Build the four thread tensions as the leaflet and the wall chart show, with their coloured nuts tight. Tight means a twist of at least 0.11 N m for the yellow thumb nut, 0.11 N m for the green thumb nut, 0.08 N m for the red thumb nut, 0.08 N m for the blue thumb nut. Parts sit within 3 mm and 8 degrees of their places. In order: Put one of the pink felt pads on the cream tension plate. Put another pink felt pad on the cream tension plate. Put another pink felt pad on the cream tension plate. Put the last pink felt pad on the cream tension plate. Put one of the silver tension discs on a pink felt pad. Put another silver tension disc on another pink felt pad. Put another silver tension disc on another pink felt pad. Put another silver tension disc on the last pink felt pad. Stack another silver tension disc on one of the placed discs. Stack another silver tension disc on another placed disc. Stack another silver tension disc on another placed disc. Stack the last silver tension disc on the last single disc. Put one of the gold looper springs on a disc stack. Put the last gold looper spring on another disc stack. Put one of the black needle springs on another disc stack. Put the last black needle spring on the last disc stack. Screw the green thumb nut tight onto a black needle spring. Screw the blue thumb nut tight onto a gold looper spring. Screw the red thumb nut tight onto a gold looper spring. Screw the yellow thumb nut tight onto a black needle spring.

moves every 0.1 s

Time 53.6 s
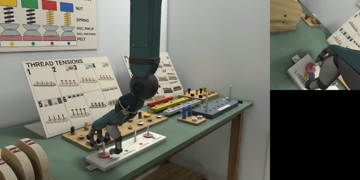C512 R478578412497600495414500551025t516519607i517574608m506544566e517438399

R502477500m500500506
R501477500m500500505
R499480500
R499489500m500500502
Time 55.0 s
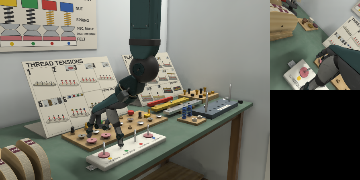C512 R479568413497600495414500551069t515490623i515605624m506544574e517428399

Rt501496500
Rt500498500
R499499501t499510501i500494502
R495496509499503500500t500512502i500489502
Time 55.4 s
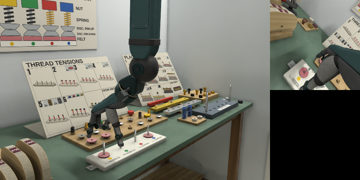C512 R478568413497600495414500551068t515491624i515604624m506544574e517428399

R490492518498505501500t500514500i500488501
R484491529498508502500t500511500i500489500
R480493537497510503500t500510500i500490500
R479500539497511504500t500513500i500489500
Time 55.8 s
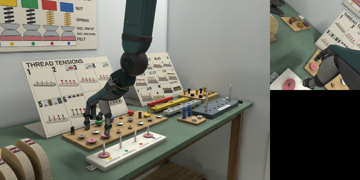C512 R471565426493599491422500562042t515508625i515586626m506544574e519427403

R481508537498509504500i500489500
R486515525499506503500t500503500i500496500
R493517513t500502500i500495500
R498512505500501501500t500499500i500498500
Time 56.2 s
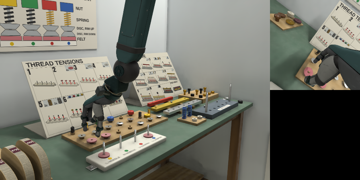C512 R465571435489599490427498568031t515515625i515578626m506544574e521436407

R500504502t500504499i500494499m500500499
Rt500501500i500498500m500500501
Rt500505499i500494499m500500499
R500501500t499500500i500501500m500500501
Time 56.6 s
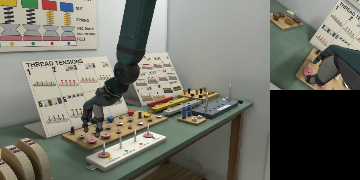C512 R465571435488599490427498569025t515519624i515573625m506544573e521438407

R500506500
R501510500
R501511500t500499500
R500510501
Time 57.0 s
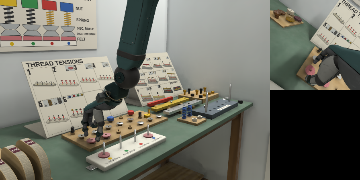C512 R465575435488599490427498569027t515517624i515576625m506544574e521441407

R500508501
R500506501
hold
R500501500
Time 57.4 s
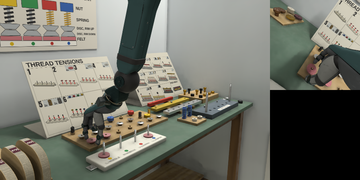C512 R465577435488599491427498569028t515517624i515576625m506544574e521444407

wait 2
Rt501505500i500496500
hold
Rt500504500i500496500
Rt500504500i500496500
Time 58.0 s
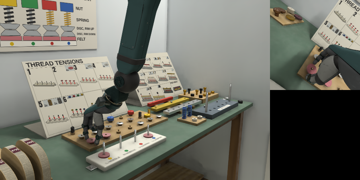C512 R465577435488599491427498569022t515521624i516572625m506544574e521444407

Ri500496500
Rt500503500i500496500
Rt500499500i500499500
Rt500504499i500496499m500500498
Rm500500497
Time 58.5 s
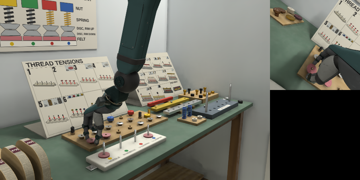C512 R465577435488599491427498569019t515523624i516569625m506544574e521444407

Rt500506499i500495499m500500497
Rm500500497
Rm500500497
Rm500500497
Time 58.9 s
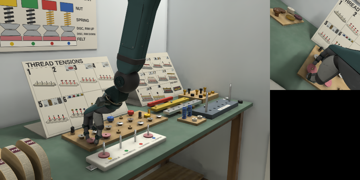C512 R465577435488599491427498569018t515524624i515569625m506544569e521444407

R500498501m500500497
R500495501
R500490500
R501485500
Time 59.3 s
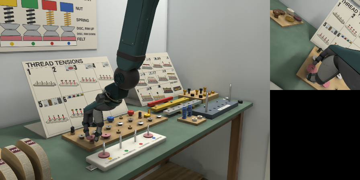C512 R465574435488599491427498569018t515524624i515569625m506544567e521442407

R506481498
R513478494
R524479489499501500500
R534485484
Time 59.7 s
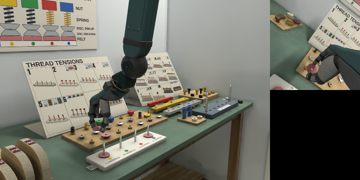C512 R473566432488599491428498569018t515524624i515569625m506544567e521431407

R538493482500501499500
R536501482
R530505485500501500500
R522506488
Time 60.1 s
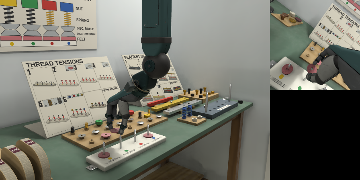C512 R486565426488599491429498570018t515524624i515569625m506544567e522427408

R513504492
R506502496
hold
hold
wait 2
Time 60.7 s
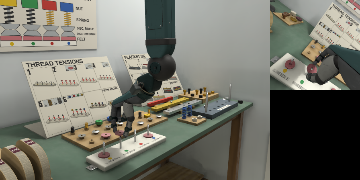C512 R489567423488599491429498570018t515524624i515569625m506544567e522428408

hold
hold
R501500500499501500500
R502500499499502501500
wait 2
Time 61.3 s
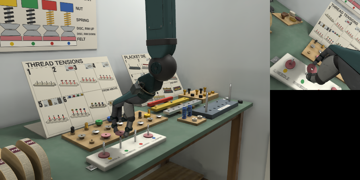C512 R490566423487599490430498571018t515524624i515569625m506544567e522428408

hold
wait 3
Re500500499
R500501500
hold
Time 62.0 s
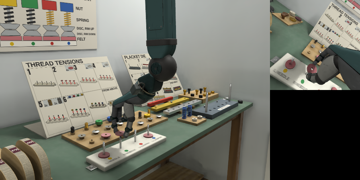C512 R490567423487599490430498571018t515524624i515569625m506544567e522428408

R500501500
R500502500
R500503500e500503500
R500503500e500503500
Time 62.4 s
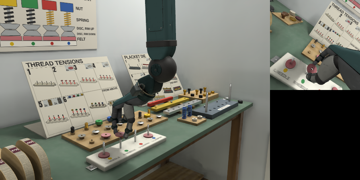C512 R490568423487599490430498571018t515524624i515569625m506544567e522429408

R500503500e500504500
R500504500e500504500
R500504500e500505500
R500504500e500504500
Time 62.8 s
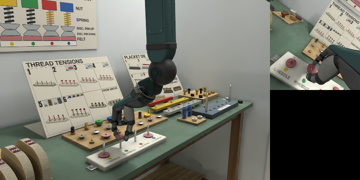C512 R490569423487599490430498571018t515524624i515569625m506544567e522430408

R500504500e500505500
R500505500e500505500
R500505500e500505500
R500505500e500505500
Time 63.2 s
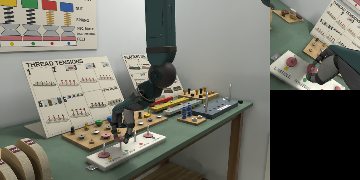C512 R490572423487599490430498571018t515524624i515569625m506544567e522432408

R500505500e500505500
R500505500e500505500
R500505500e500505500
R500505500e500505500
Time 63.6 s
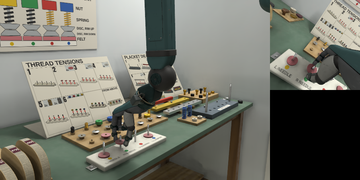C512 R490574423487599490430498571018t515524624i515569625m506544567e522435408

R500504500e500505500
R501504500e500504500
R501504500e500504500
R500504500e500504500
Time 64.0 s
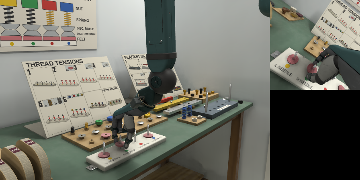C512 R490576423487599490430498571017t515524624i515569625m506544567e522437408

R500503500e500503500
R500502500e500502500
R500502500e500502500
Rt499504499
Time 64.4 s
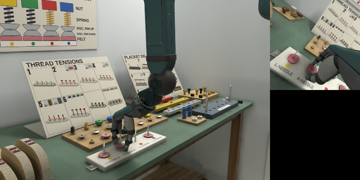C512 R490577423487599490430498571017t515524624i515569625m506544567e522438408

R500501500e500501500
hold
hold
hold
Rt500501500i500498500
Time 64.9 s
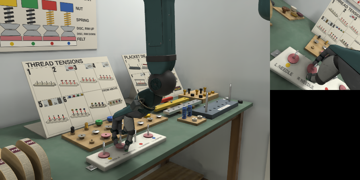C512 R490577423487599490430498571018t514524624i515569625m506544567e522438408

Rt500499500i500501500
R500498500t500497500i500503500
R500490500t500495500i500505500
R499480501t500495500i500506500m500500503
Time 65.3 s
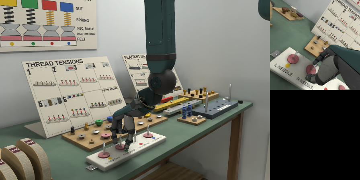C512 R490575423487599490430498571022t514521624i515572625m506544567e522436408

R495473507500501500500t501497500i500504500m500500505
R490471514m500500505
R483480528500502499500m500500504
R478491540500503499500
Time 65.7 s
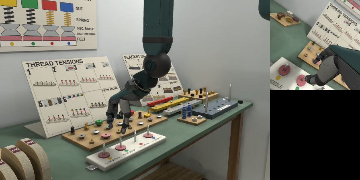C512 R485564430487599491431498573027t515518624i515576625m506544572e525426409

R477503541500504499500m500500502
R479511535500503500500
R486515525
R493517514
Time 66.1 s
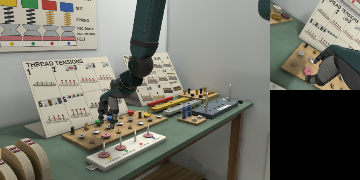C512 R477568444488599491434499576027t515518624i515576625m506543574e526433413

R498512506
hold
hold
hold
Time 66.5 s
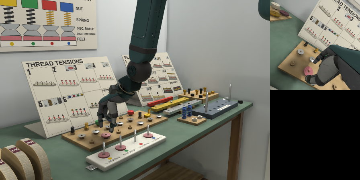C512 R476571446488599492435498576027t515518624i515576625m506544574e526437414

R500505501500500500500
R499511501
R499513501
R499511501
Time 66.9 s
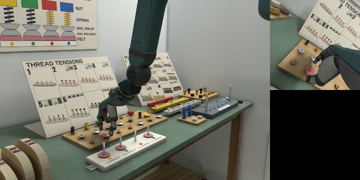C512 R476575446488599492435498576027t515518624i515576625m506544574e526440414

R500509500
R500506500
hold
hold
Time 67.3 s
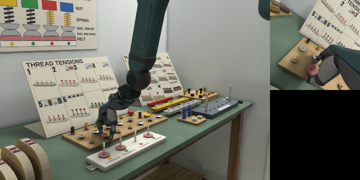C512 R476578446488599491435498576027t515518624i515576625m506544574e526443414

R500500500
hold
Rt500504501i500495500
hold
Rt500504500i500495500
Rt500505500i500495500
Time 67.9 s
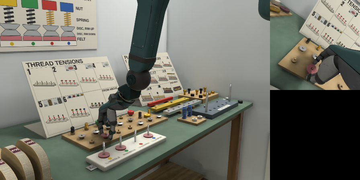C512 R476578446488599492435498576021t515522625i515572625m506543574e526443414

Rt500505500i500495500
Rt500504500i500495500
Rt500502499i500498499
Rt500505499i500494499m500500498
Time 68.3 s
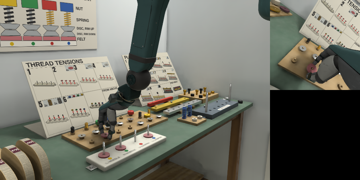C512 R476578446488599492435498576017t515524625i515569626m506543574e526443414

Rm500500497
Ri501494499m500500497
Rt501506499m500500497
R500499500m500500497
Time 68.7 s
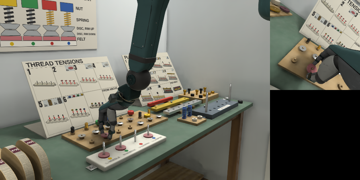C512 R476578446488599492435498576016t515524625i515568626m506544571e526443414

R500497500m500500497
R500493499
R501486499m500500498
R503481499
